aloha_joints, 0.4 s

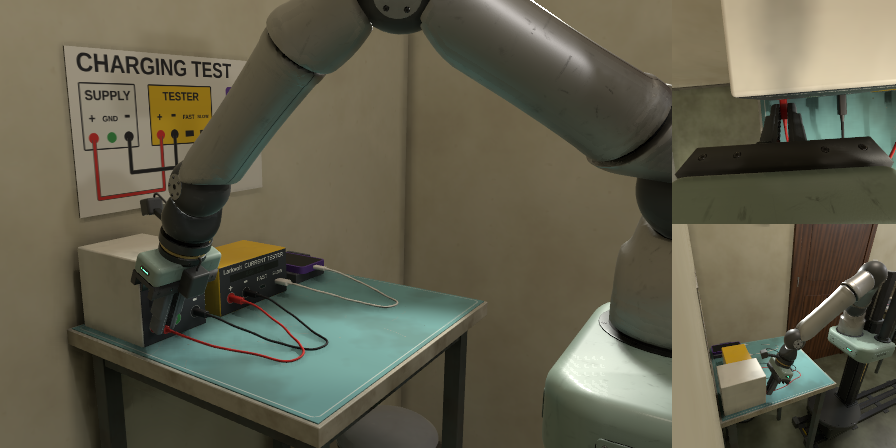R joints -48 53 -38 92 47 25 -11, 657 219 38, 41 0 -91, 0 -100 0, 9. Torso joints 505. Base. Camera 3 710 341, 57 -80 -20, -82 -58 0
[-0.836, 0.934, -0.657, 1.603, 0.819, 0.435, -0.199, 0.08, 0.505, 0.000, 0.000, 0.000]

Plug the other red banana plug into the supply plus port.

[-0.823, 0.951, -0.655, 1.573, 0.820, 0.436, -0.195, 0.00, 0.505, 0.000, 0.000, 0.000]
